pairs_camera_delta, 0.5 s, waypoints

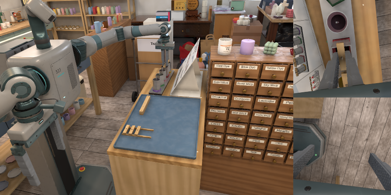R -290 192 652, 5 86 50, -18 50 -85, 128. L 135 -244 1609, 5 86 50, -95 -11 30, 15. Camera 715, -6 -86 -50

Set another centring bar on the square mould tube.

R: rotation rx=+0.0 ry=-0.1 rz=+0.0 | L: position x=+0 y=+2 z=+1 grip=+15
